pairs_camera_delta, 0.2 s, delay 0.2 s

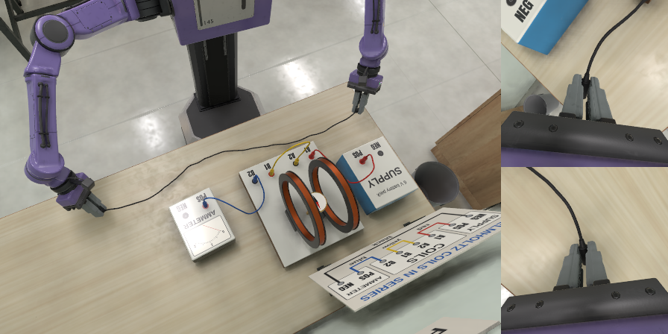R -452 129 1004, 36 63 68, -11 76 -65, 11. L 366 -198 1145, -3 79 61, -81 -37 45, 11. Base. Camera 1059, 4 -37 -93

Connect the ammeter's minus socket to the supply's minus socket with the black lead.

R: position x=+53 y=-3 z=-12 rotation rx=-5.7 ry=+19.0 rz=+4.6 grip=-11 | L: position x=+8 y=+21 z=-27 rotation rx=-15.3 ry=-9.9 rz=-9.3 grip=-11 | base forward=+0 left=+0 turn_left=+0.0
